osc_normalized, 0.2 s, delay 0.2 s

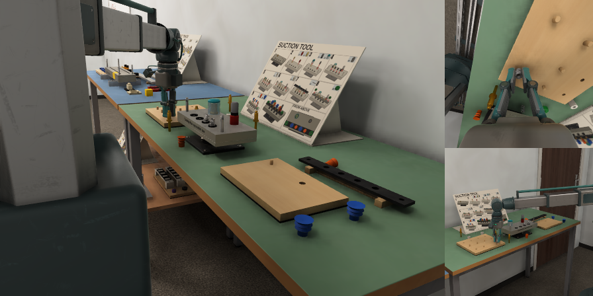R 737 -452 841, 0 0 -100, 52 -85 0, 13. Base. Camera -391 -135 1109, 86 -39 -32, -41 -91 2

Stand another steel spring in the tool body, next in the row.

[-0.098, -0.007, 0.219, 0.000, 0.000, -0.032, 0.82, 0.000, 0.000, 0.000]
